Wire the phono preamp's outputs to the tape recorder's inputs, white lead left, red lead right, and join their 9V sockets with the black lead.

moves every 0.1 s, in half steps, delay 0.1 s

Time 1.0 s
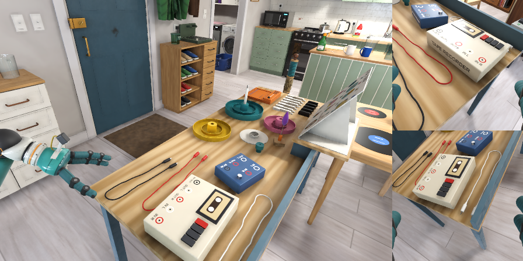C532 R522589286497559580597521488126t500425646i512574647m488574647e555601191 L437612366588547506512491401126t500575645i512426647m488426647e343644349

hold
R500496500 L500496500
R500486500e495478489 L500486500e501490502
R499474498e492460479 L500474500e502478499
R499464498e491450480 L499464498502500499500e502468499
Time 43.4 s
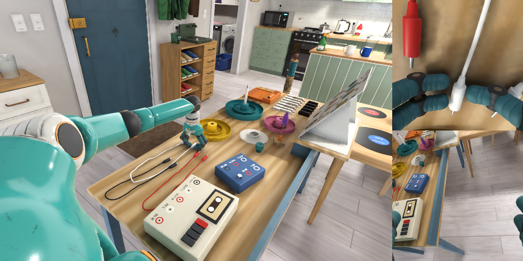C532 R564545259534559573581522445126t500425646i512574647m488574647e532551154 L504653460505599512409500541015t500516630i512484631m488484630e450590398

Li500505500m500505500
Lt500502500i500505500m500499500
Lt500501500i500501500m500501500
Lt500494496i500503497m500505497
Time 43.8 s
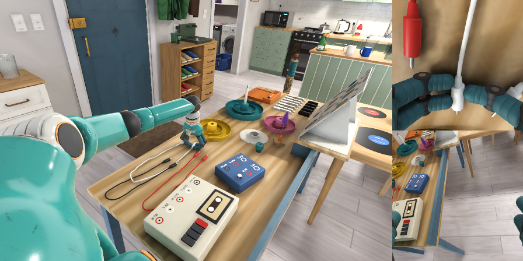C532 R564545258534559573581522445126t500425646i512574647m488574647e532551154 L504653460505599512409500541009t500515630i512489631m488488631e450590398

Lt500488493i500506496m500509496
Lt500490494m500507496
Lt500491495i500507496m500508496
Li500508496
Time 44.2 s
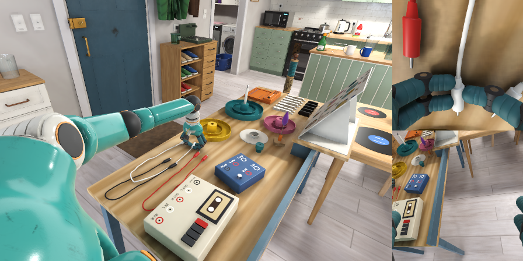C532 R564545259534559573581522445126t500425646i512574647m488574647e532551154 L504653460505599512409500541006t500513629i512490630m488489630e450590398

L500492500t500490494i500509495m500510495
L500484500t500489494
L500476500t500488493i500509495
L500470500i500510495m500510495
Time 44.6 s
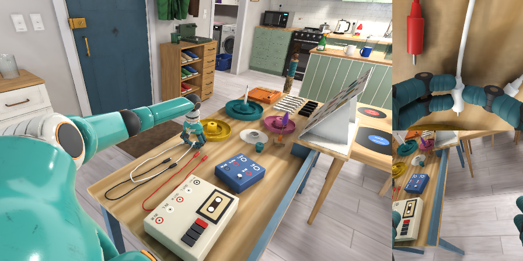C532 R564545259534559573581522445126t500425646i512574647m488574647e532551154 L504650460505599512409500541006t500513629i512490630m488489630e449589398

L500464500m500511495
L500464500t500488492i500511494
L500478500t500487492m500512494
hold
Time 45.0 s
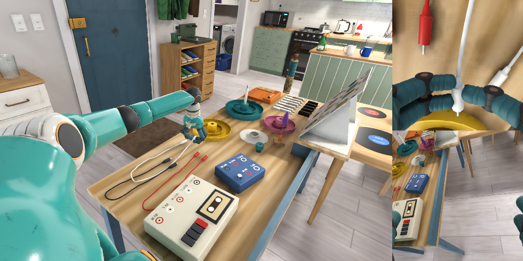C532 R564545258534559573581522445126t500425646i512574647m488574647e532551154 L504643460505599513409500541006t500512629i512491630m488489630e448586400

Lt500486491i500512493
Lm500513493
L500494500t500485491
L500476493497498498500
L502458484494496495500t500485490i500513492m500514492
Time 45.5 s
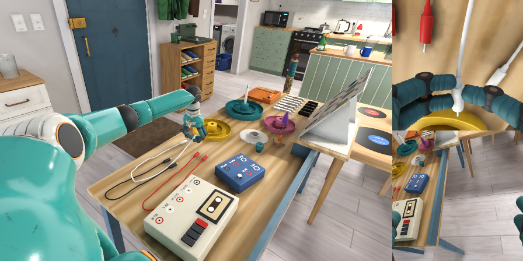C532 R564545259534559573581522445126t500425646i512574647m488574647e532551154 L504640459506599512409501540005t500512629i512491631m488489631e447585400

L505456466484488491500
L508464446475482486500
L511476428469478484500
L511488418464476481500
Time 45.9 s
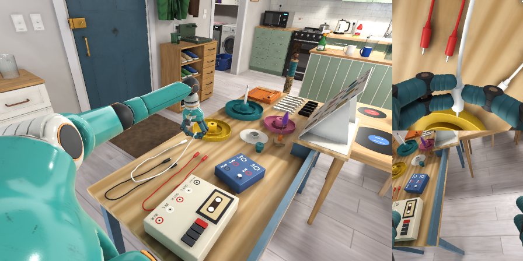C532 R564545259534559573581522445126t500425646i512574647m488574647e532551154 L506632448515599497405515528005t500512629i512491631m488489631e442586400

L505492414461474478500
L499492412461476478500
L489490412461476478500e444544475
L482488411460478477500e432540471
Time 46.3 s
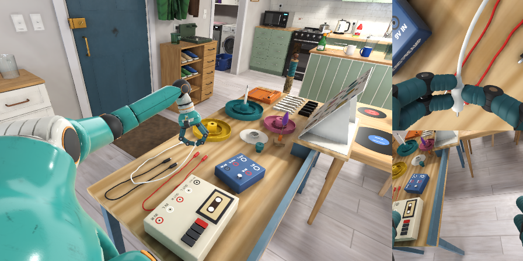C532 R564545259534559573581522445126t500425646i512574647m488574647e532551154 L506630430530592476406533506005t500512629i512491630m488489631e435593397

L475486406457480478500
L470484403456480479500
L464482401456482479500e428548446
L461480398454484481500e422538441
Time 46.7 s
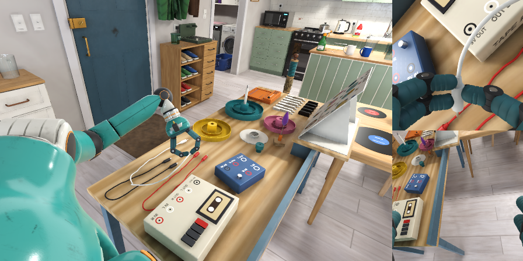C532 R564545259534559573581522445126t500425646i512574647m488574647e532551154 L500626409549575456413545479005t500512629i512491630m488489631e420603389

L462478401453484482500e430542433
L466476405454482485500
L468478409453480490500
L470478413452480491500
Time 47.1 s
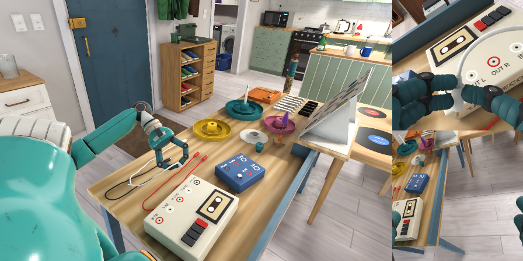C532 R564545259534559573581522445126t500425646i512574647m488574647e532551154 L492621387564551443423542452005t500512629i512492630m488489631e405613375

L472482417453478492500
L474486421456476495500
L480494423458476493500
L488504429459476494500
